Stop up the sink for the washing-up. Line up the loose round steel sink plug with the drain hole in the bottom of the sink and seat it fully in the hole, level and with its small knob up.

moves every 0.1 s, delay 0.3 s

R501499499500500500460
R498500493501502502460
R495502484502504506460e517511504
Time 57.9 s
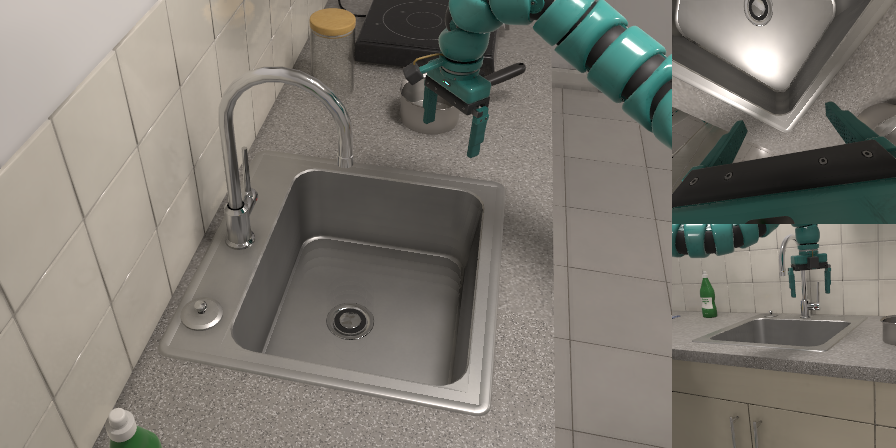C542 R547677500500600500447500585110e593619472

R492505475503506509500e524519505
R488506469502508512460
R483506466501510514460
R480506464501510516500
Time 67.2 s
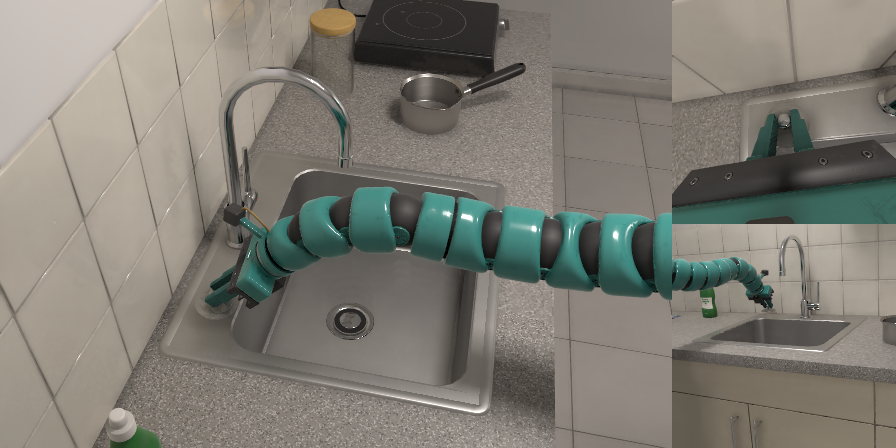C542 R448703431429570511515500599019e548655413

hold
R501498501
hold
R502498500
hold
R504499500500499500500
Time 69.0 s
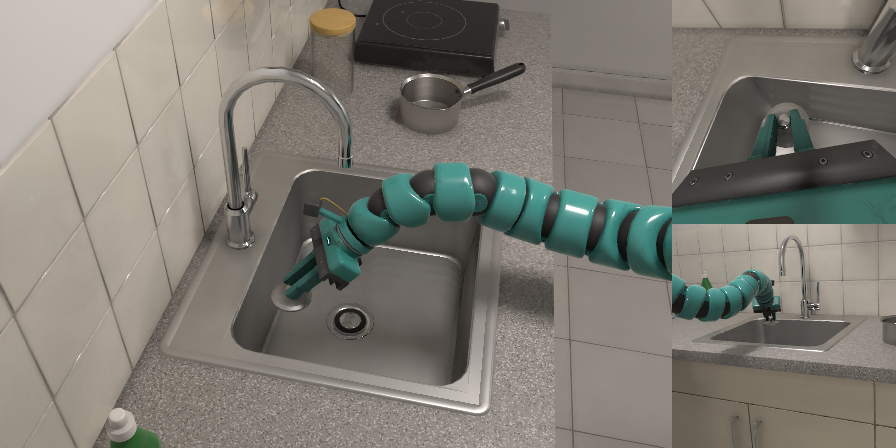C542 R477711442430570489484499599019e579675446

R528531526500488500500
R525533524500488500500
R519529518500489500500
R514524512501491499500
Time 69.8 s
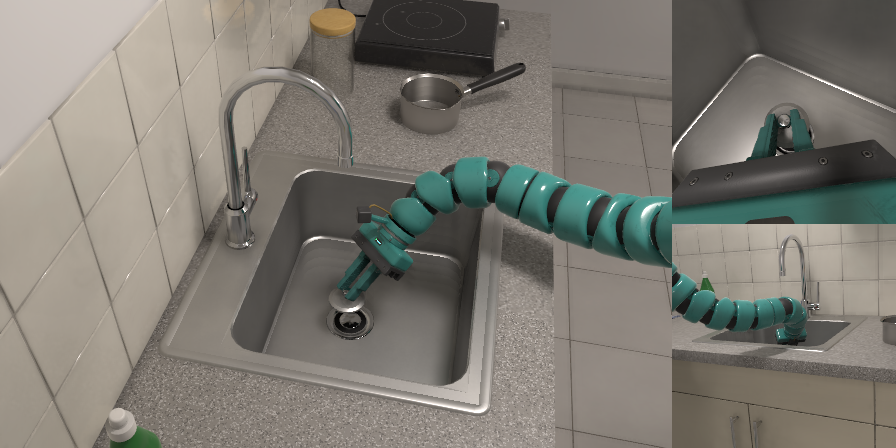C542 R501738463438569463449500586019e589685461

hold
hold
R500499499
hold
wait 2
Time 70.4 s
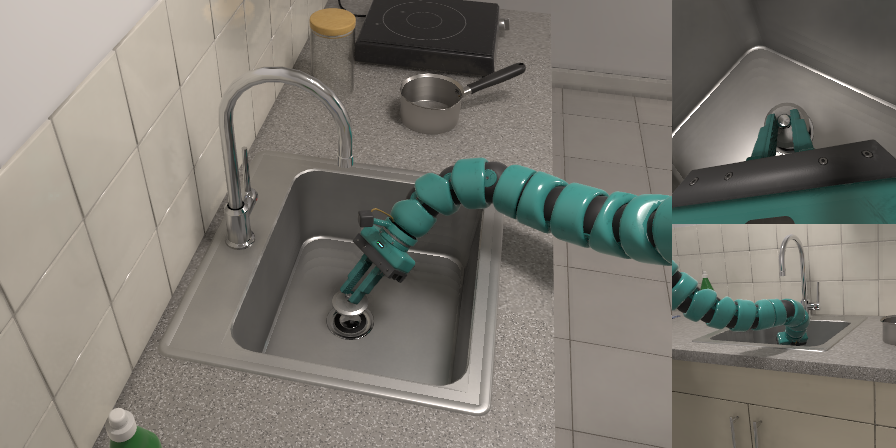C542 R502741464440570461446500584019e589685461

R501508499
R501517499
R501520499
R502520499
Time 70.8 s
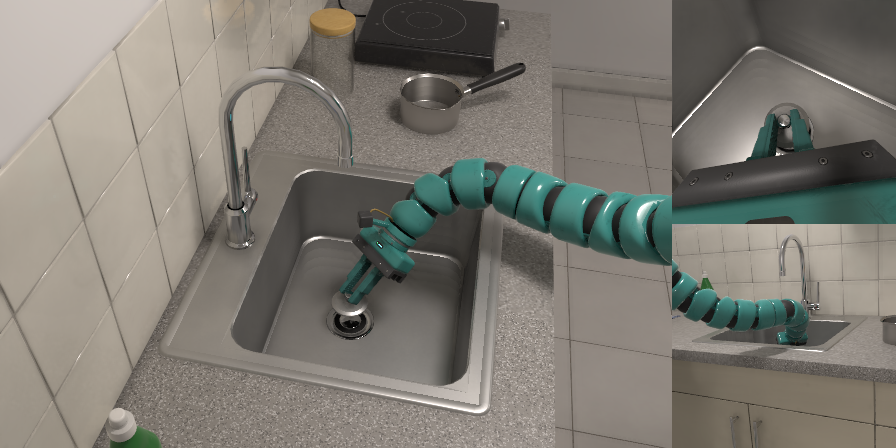C542 R502741464440570461446500584019e588685461

R502517500
R501513500
R501509500
R501504500
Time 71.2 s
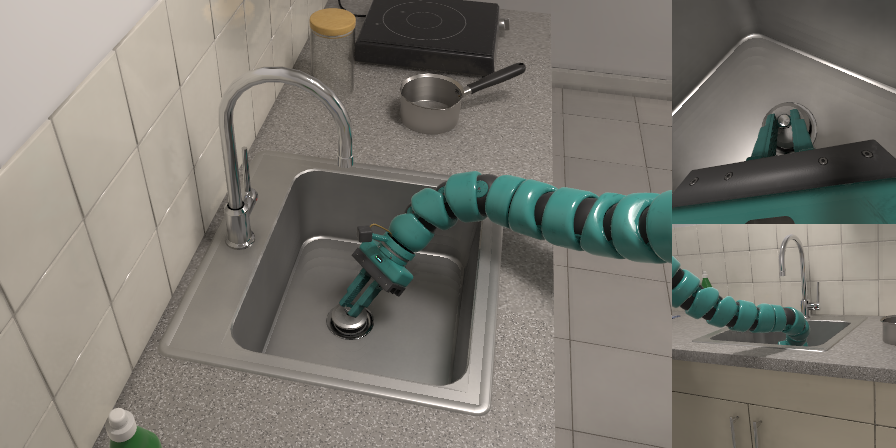C542 R502750463440569461445500584019e586687460

hold
hold
R501503500501500499540
R501503500501500499540
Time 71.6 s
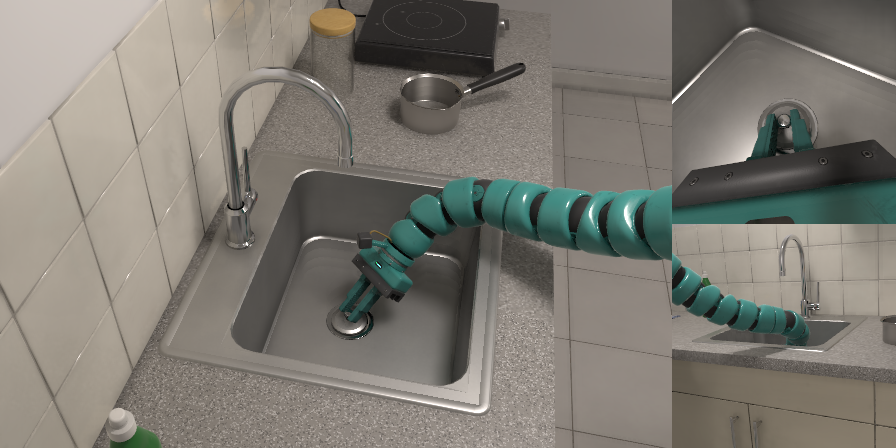C542 R502753463439569461446500584019e584687460

R501503500501500500540
R500501500500500500535
R501498499
hold
R502497499
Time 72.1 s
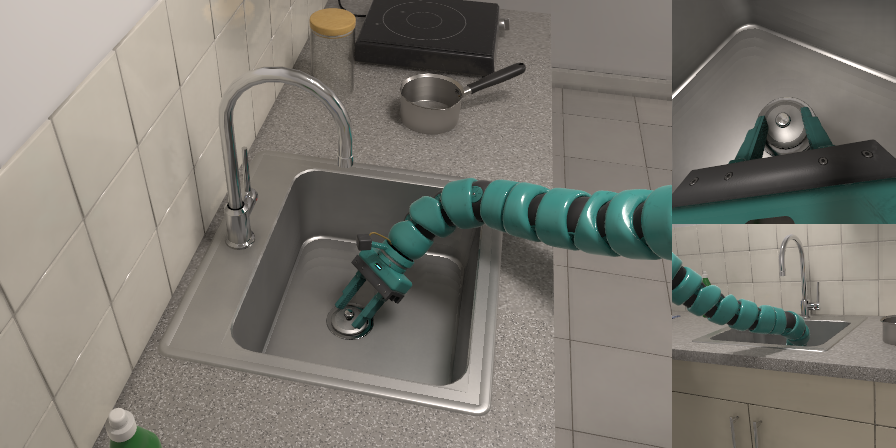C542 R502755464440570461446500584057e583687460

R502489500
R503479501
R506465504
R509456506
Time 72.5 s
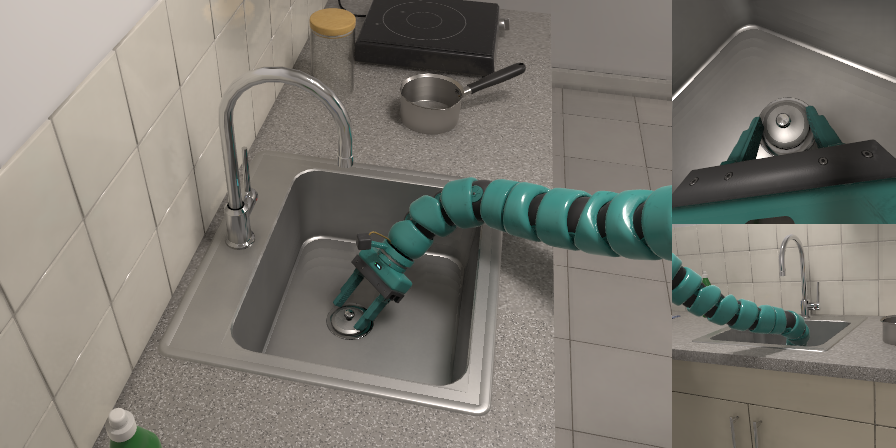C542 R502754463440570461446500584060e583687460

R513453508
R514453508
R513460508499500501500
R511470506
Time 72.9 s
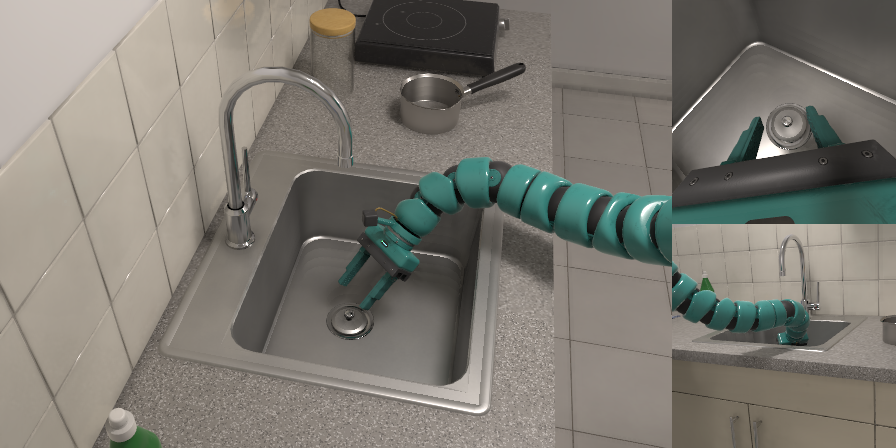C542 R505739465440570462446500584060e591685462

R507483504
R502492501
hold
hold
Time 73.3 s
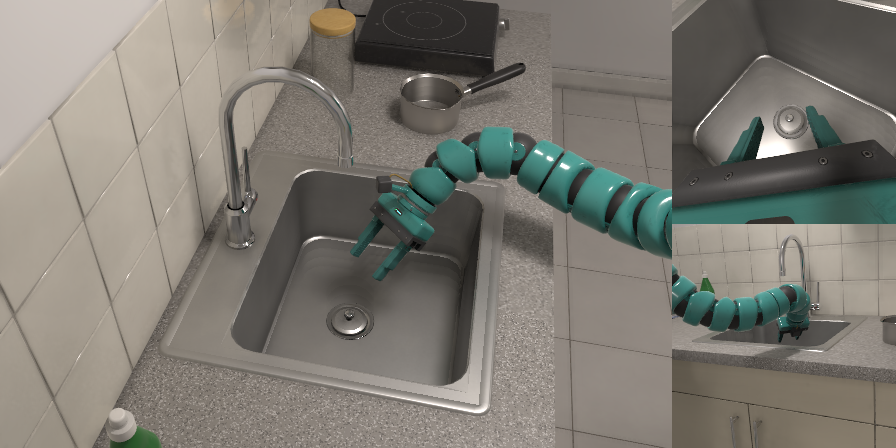C542 R510724468440570462446499584060e598680467

hold
hold
hold
hold
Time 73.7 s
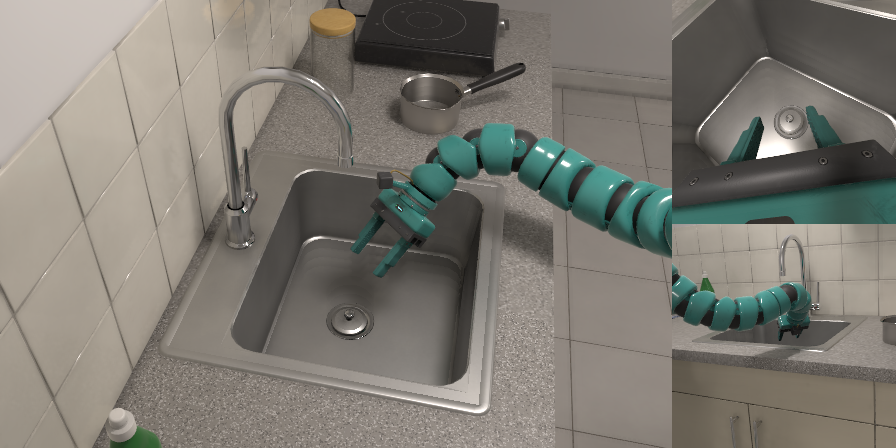C542 R510723468440570461446500584060e598680468

hold
hold
hold
hold
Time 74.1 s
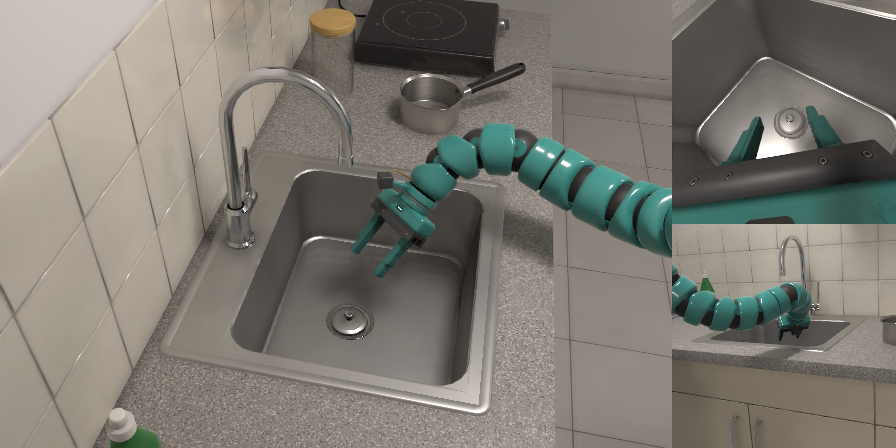C542 R510723468440570461446500584060e598680468

hold
hold
hold
hold
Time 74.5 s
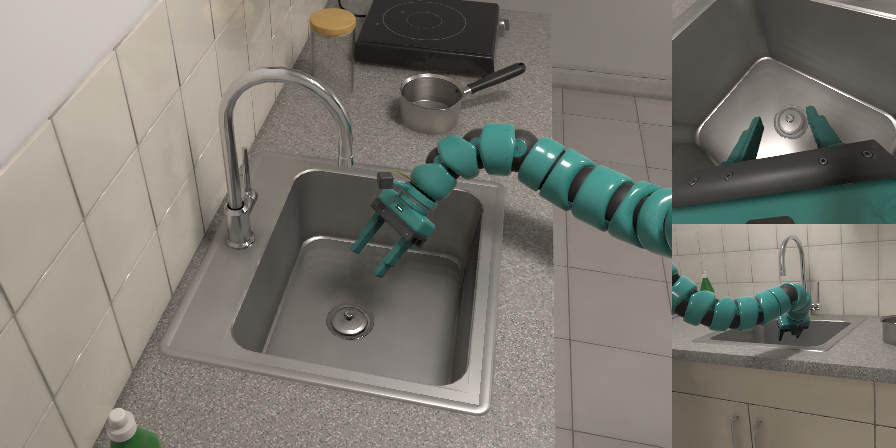C542 R510723468440570461446500584060e598680468

done
